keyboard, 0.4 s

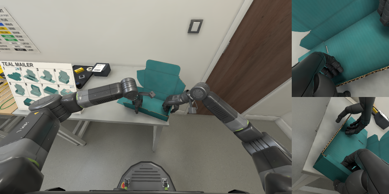R 146 509 337, 2 100 0, -93 2 36, 12, tips 15 36 123, 20 63 124, 4 62 125, -12 61 121, -27 63 109. L -48 508 353, -6 96 -28, -21 -29 -94, 45, tips 15 -17 124, 21 -77 125, 3 -78 125, -13 -76 122, -28 -79 109. Base. Camera 1383, 0 75 67, 100 0 0

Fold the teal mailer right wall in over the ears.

R> x12 thumb 0 5 -2 index 0 -4 -1 middle 0 -2 0 ring 0 -1 0 little 0 -1 0 L> z4 middle 1 1 0
